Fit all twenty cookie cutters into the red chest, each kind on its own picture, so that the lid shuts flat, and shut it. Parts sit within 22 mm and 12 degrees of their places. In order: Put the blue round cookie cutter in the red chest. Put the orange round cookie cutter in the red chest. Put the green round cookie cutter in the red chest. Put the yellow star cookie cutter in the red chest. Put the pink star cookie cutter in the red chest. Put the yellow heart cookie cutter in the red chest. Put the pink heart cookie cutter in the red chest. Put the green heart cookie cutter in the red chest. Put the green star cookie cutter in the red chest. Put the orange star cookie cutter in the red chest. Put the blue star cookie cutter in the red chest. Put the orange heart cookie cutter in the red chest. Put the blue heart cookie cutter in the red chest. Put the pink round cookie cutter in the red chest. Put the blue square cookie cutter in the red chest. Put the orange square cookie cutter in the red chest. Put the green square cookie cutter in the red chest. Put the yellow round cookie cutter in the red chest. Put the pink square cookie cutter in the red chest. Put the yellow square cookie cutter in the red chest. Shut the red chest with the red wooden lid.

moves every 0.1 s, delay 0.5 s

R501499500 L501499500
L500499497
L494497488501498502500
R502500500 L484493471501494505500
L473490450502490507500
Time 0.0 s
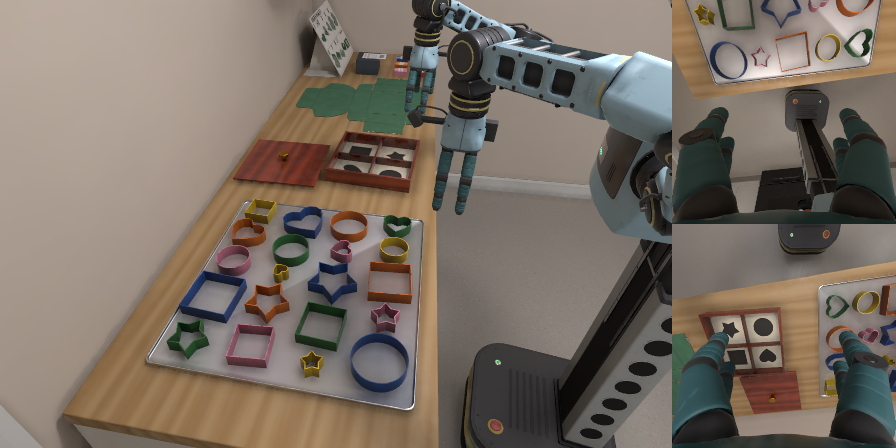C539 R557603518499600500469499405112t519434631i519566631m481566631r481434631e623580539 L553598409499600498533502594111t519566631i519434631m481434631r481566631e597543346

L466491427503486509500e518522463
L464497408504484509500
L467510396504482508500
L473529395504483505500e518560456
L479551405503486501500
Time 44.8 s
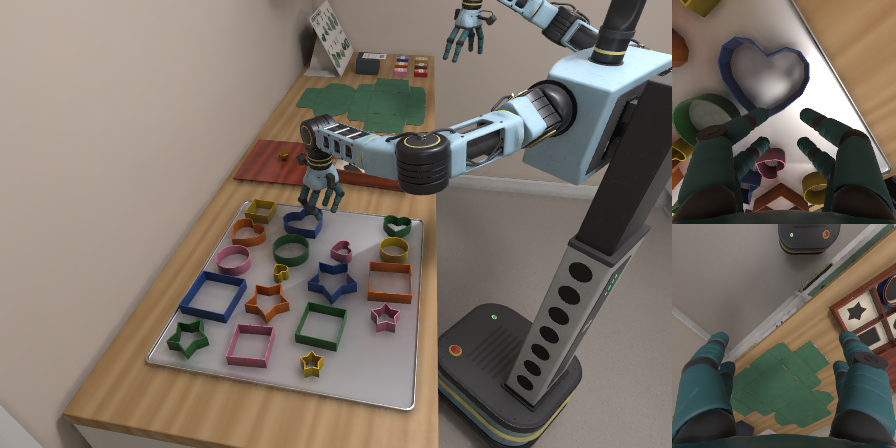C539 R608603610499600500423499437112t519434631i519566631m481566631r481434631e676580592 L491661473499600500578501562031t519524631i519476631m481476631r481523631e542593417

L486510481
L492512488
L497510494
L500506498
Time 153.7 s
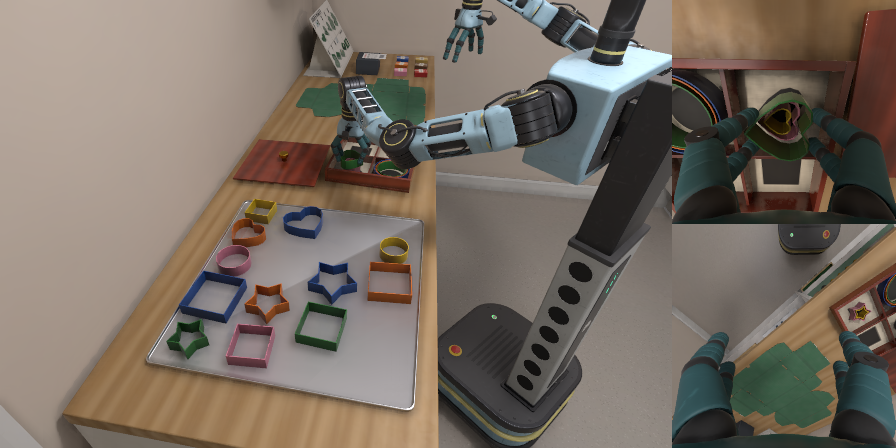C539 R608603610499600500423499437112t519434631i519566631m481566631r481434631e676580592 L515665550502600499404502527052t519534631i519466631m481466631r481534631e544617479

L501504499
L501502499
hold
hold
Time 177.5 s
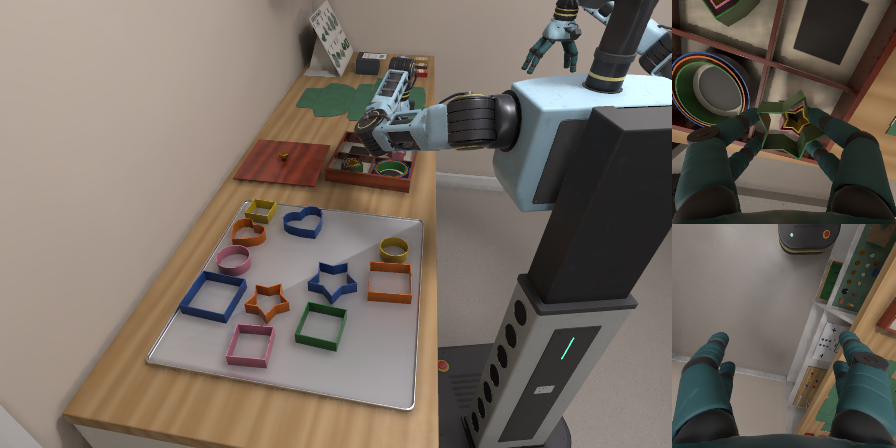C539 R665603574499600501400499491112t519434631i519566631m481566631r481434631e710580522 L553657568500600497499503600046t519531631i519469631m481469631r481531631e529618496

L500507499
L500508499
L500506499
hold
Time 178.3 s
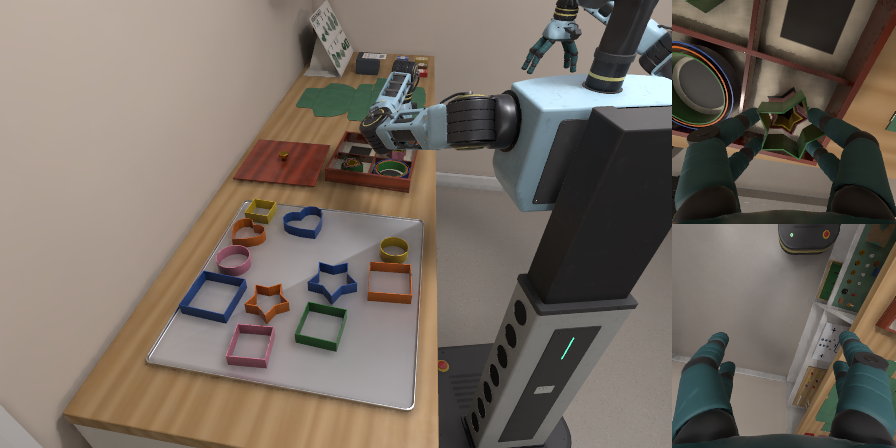C539 R665603574499600501400499491112t519434631i519566631m481566631r481434631e710580522 L555661571500600498501502600046t519531631i519469631m481469631r481531631e532618499

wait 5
L501499497500501500500
L502500496500502500500
L503500496
L502501497500502500500
L501502498
L501503498
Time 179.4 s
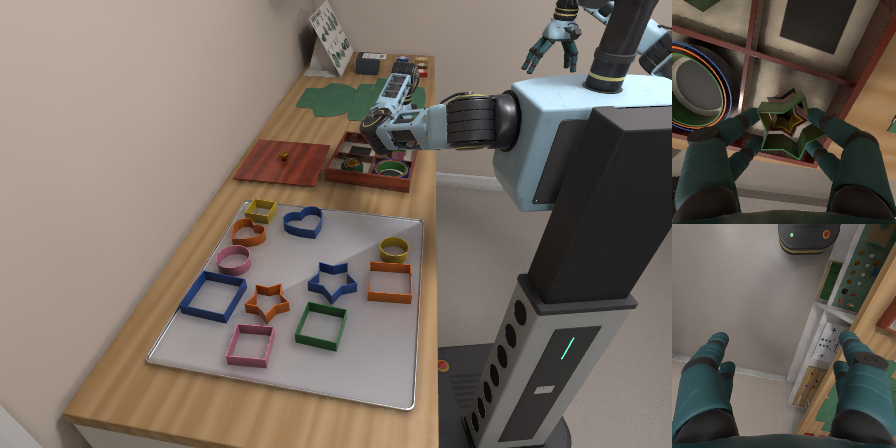C539 R665603574499600501400499491112t519434631i519566631m481566631r481434631e710580522 L555662571500600498501502600046t519531631i519469631m481469631r481531631e532618499

L501505498
L500507498
L500509499
L500510499
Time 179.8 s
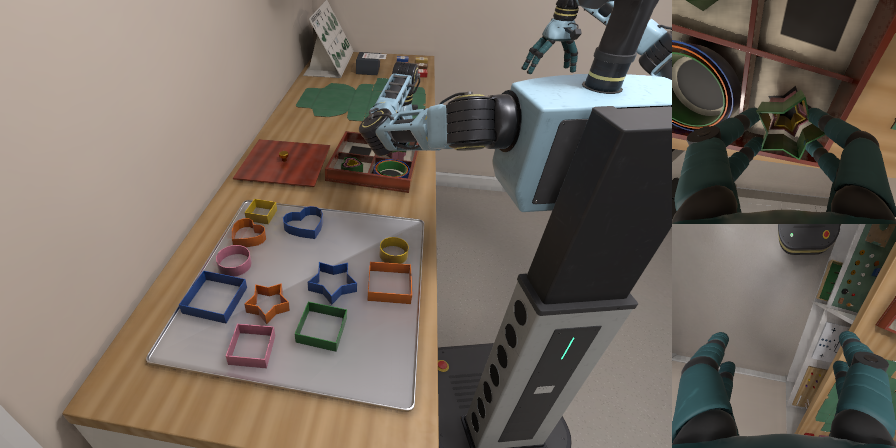C539 R665603574499600501400499491112t519434631i519566631m481566631r481434631e710580522 L555662570500600498503502600046t519531631i519469631m481469631r481531631e532619498

L500510499
L500510499
L500509499
L500508498
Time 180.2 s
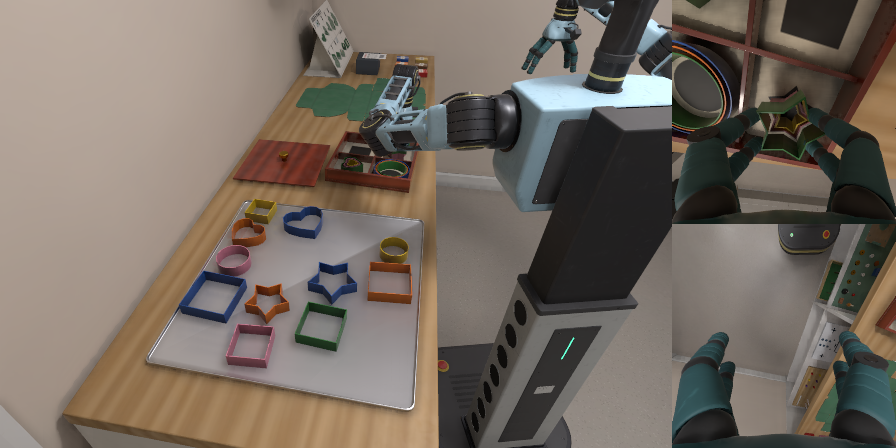C539 R665603574499600501400499491112t519434631i519566631m481566631r481434631e710580522 L556664570500600498503502600046t519531631i519469631m481469631r481531631e532619498

L500506498
L500504499
hold
L501500499
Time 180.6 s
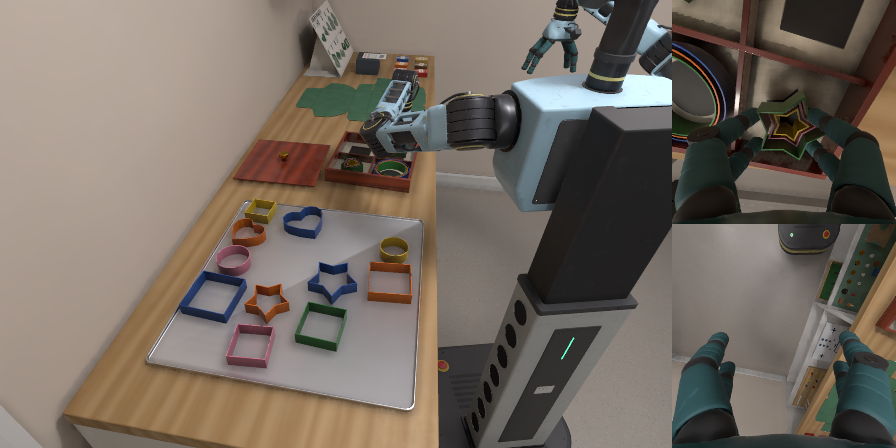C539 R665603574499600501400499491112t519434631i519566631m481566631r481434631e710580522 L555667570500600498503502600046t519531631i519469631m481469631r481531631e532620498

hold
hold
hold
hold
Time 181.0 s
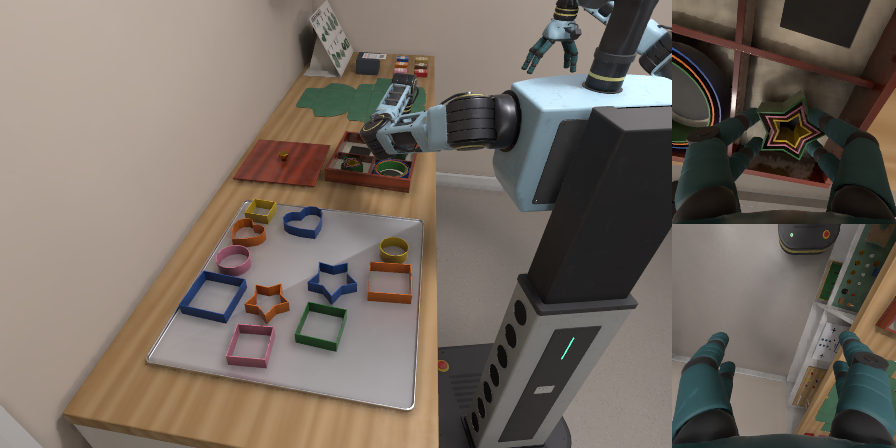C539 R665603574499600501400499491112t519434631i519566631m481566631r481434631e710580522 L555670570500600497503503600046t519531631i519469631m481469631r481531631e533621497

hold
hold
L499500498
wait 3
L500499499
hold
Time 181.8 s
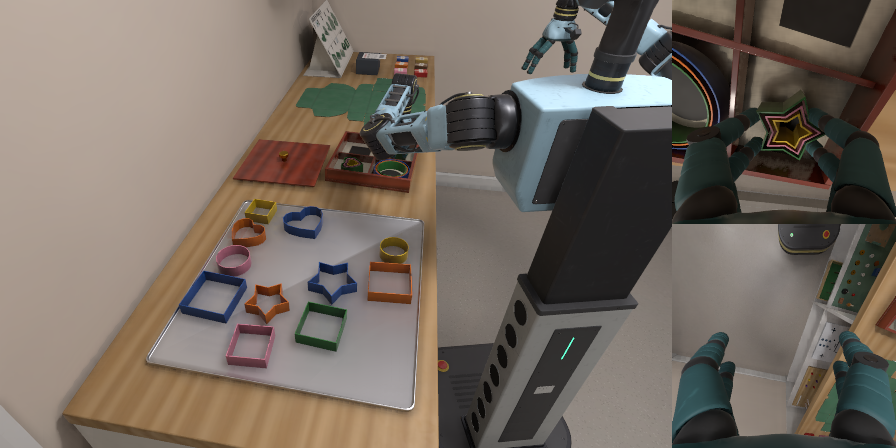C539 R665603574499600501400499491112t519434631i519566631m481566631r481434631e710580522 L555670570500600498503502600046t519531631i519469631m481469631r481531631e533621497

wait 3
Lt500493499i500513498m500513498r500488498
Lt500497499i500505499m500505499r500495499
Lt500501500i500499500m500499500r500501500
Lt500503500i500497500m500497500r500503500
Lt500505500i500495500m500495500r500505500
Lt500507500i500493500m500493500r500507500
Lt499506500i500495500m500495500r500506500
Lt499503500r500503500
hold
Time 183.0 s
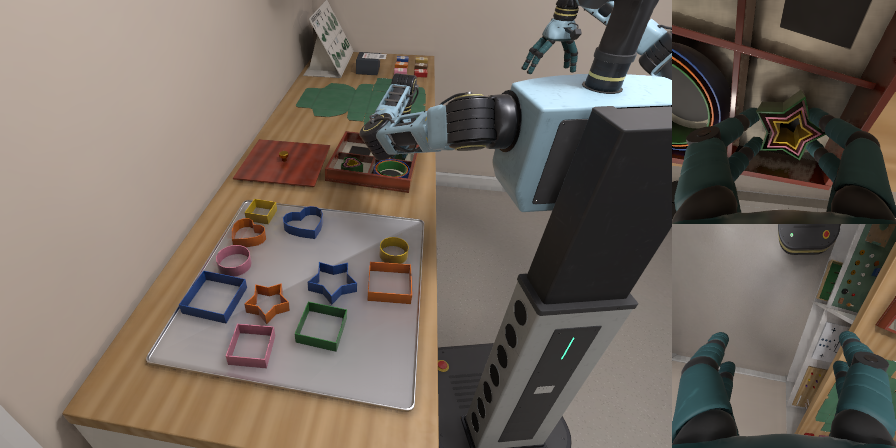C539 R665603574499600501400499491112t519434631i519566631m481566631r481434631e710580522 L555670570500600498503502600048t519532630i519468631m481468631r481532631e533621497

hold
L500498499
L500495499
L500487499
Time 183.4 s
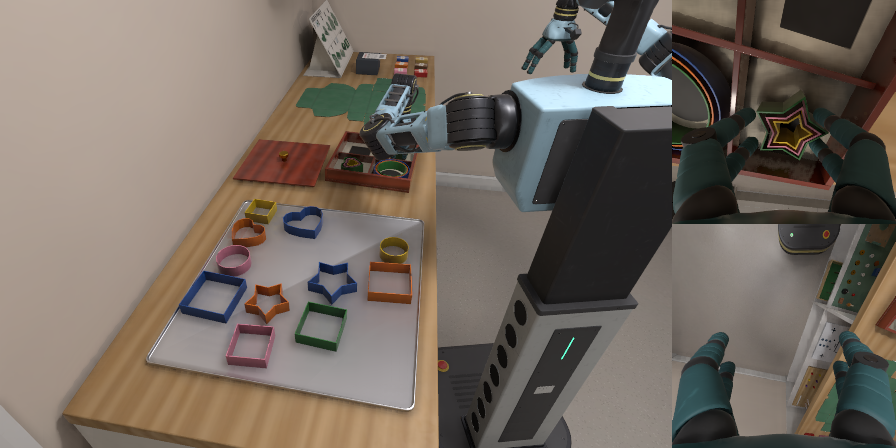C539 R665603574499600501400499491112t519434631i519566631m481566631r481434631e710580522 L555670570500600498503502600060t519539630i519462631m481462631r481538631e533621497

L500480498
L500475498
L500475498t500503500i500496500m500496500r500504500
L498480496
L494487492t500505500i500495500m500495500r500505500
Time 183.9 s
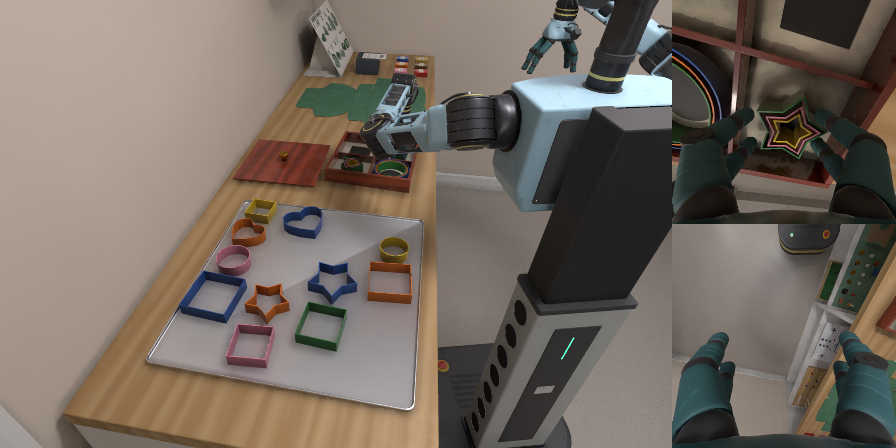C539 R665603574499600501400499491112t519434631i519566631m481566631r481434631e710580522 L555669570500600498503502600062t518540630i519461631m481461631r481539631e532621497

L488493484t500505500i500495500m500495500r500505500
L480497475
L473498467500499500500i500497500e474505471
L467499460
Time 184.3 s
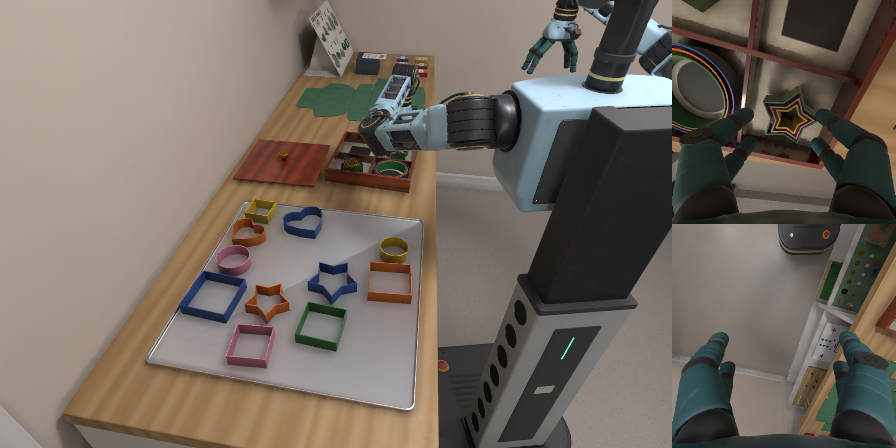C539 R665603574499600501400499491112t519434631i519566631m481566631r481434631e710580522 L555662570500600498503502600065t518541631i519460631m481459631r481541631e531619498

L462500455m500499500
L460500452
L460500450
L462500448499499500500
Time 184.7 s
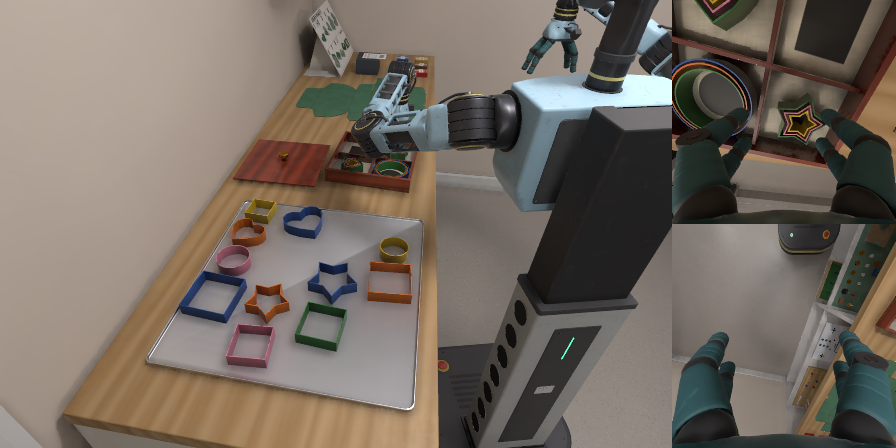C539 R665603574499600501400499491112t519434631i519566631m481566631r481434631e710580522 L550659564500600498503502600075t518546631i519455631m481455631r481545631e527618494

L462499447
L463498446
L464498447
L465499449
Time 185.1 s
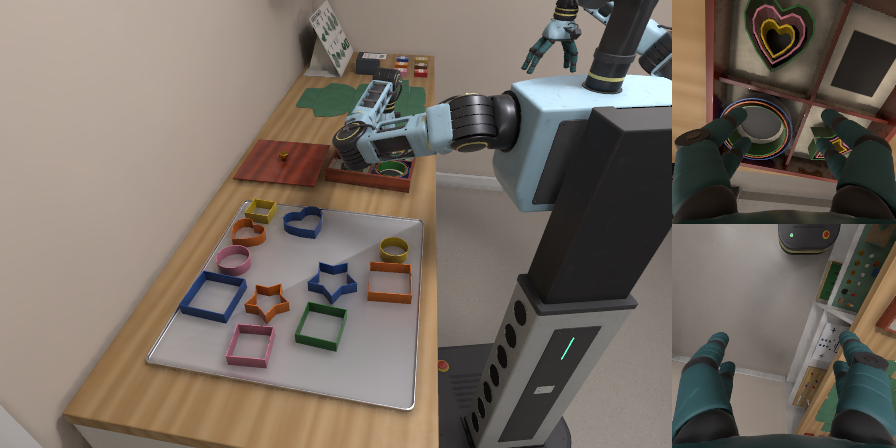C539 R664603574499600501400499491112t519434631i519566631m481566631r481434631e710580522 L537659549500600499502501600076t518546631i519454631m481454631r481546631e515618479

L465499449499499500500
L465499448
L465499447
L465499446
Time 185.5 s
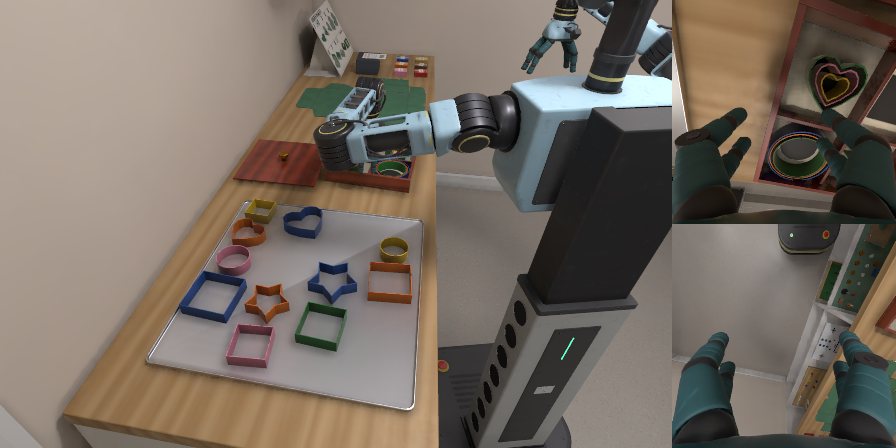C539 R664603574499600501400499491112t519434631i519566631m481566631r481434631e710580522 L524659531500600499502501600076t518546631i519454631m481454631r481546631e504607460

L465498446
L466497446500499500500
L469497446
L471497445499498500500
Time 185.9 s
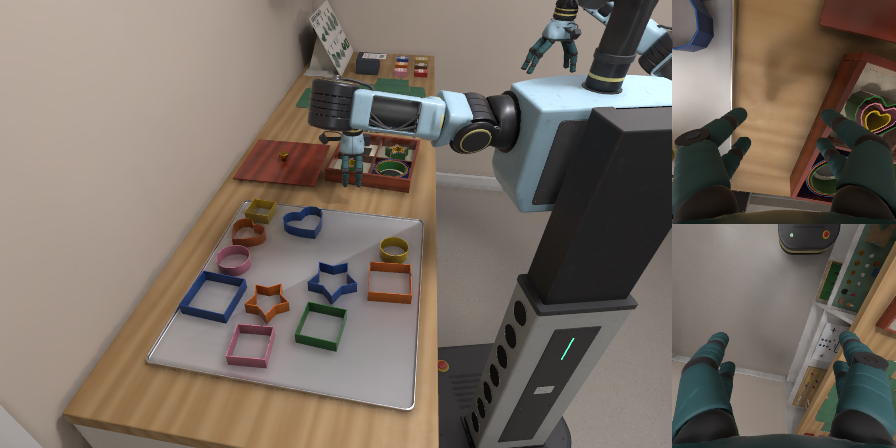C539 R664603574499600501400499491112t519434631i519566631m481566631r481434631e710580522 L512660514499600498501502600076t518546631i519454631m481454631r481546631e502578446

L473498444
L474499444
L474499444
L473499444
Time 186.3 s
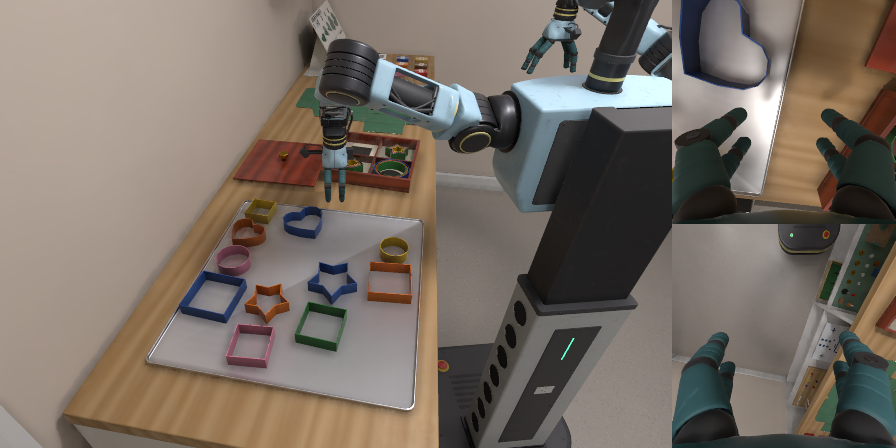C539 R664603574499600501400499491112t519434631i519566631m481566631r481434631e710580522 L500659496500600499501501600076t518546631i519454631m481454631r481546631e508560436

L473498443e513500474
L474499443500499501500
L475499443
L477499442
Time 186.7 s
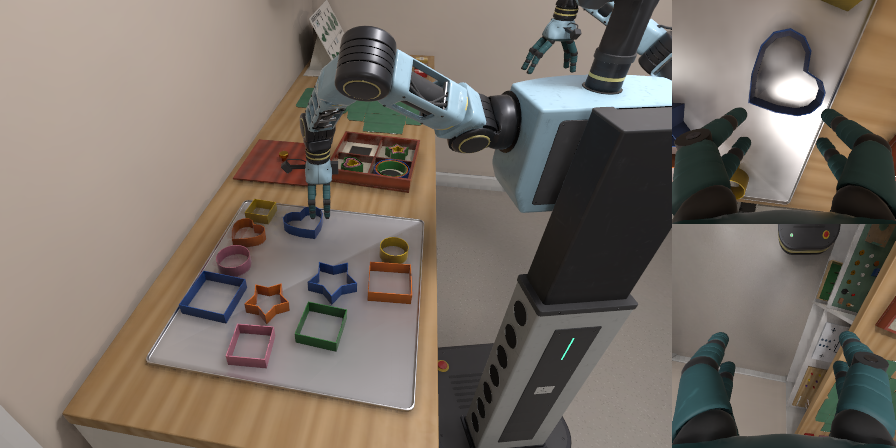C539 R664603574499600501400499491112t519434631i519566631m481566631r481434631e710580522 L490659477500600498499502600076t518546631i519454631m481454631r481546631e515553427

L478498442499499500500
L479499442
L479499442
L479500441
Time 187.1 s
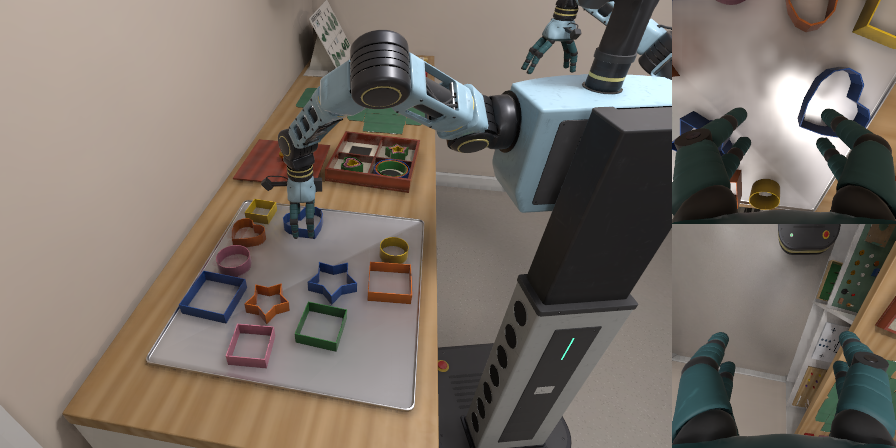C539 R664603574499600501400499491112t519434631i519566631m481566631r481434631e710580522 L481659458500600499499501600076t518546631i519454631m481454631r481546631e520553418

L480500443499499501500
L482502446
L486506454e501517487
L489510463
